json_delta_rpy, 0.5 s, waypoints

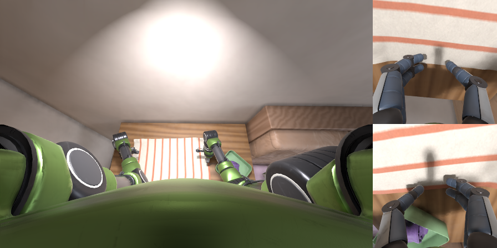R 281 -148 824, 1 0 -100, 100 2 1, 44, tips 0 -31 145, 12 30 147, -12 30 146. L 268 399 824, 1 0 -100, -100 -2 -1, 44, tips 0 31 146, 12 -30 147, -12 -30 147. Base. Head 0 66. Camera 90 1 1821, 41 0 -91, 0 -100 0

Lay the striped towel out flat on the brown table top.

{"right": {"position": {"x": -2.2, "y": 0.3, "z": -11.4}, "rotation": {"roll": 0.0, "pitch": 0.6, "yaw": 0.0}, "thumb": {"thumb_x": 0.0, "thumb_y": -0.2, "thumb_z": 0.0}, "index": {"index_x": 0.0, "index_y": -0.5, "index_z": 0.0}, "middle": {"middle_x": 0.0, "middle_y": 0.2, "middle_z": 0.0}}, "left": {"position": {"x": -2.2, "y": -0.7, "z": -9.6}, "rotation": {"roll": 0.0, "pitch": 0.6, "yaw": 0.0}, "thumb": {"thumb_x": 0.0, "thumb_y": 0.2, "thumb_z": 0.0}, "index": {"index_x": 0.0, "index_y": -0.2, "index_z": 0.0}, "middle": {"middle_x": 0.0, "middle_y": -0.2, "middle_z": 0.0}}, "head": {"pan": 0.1, "tilt": -0.1}}
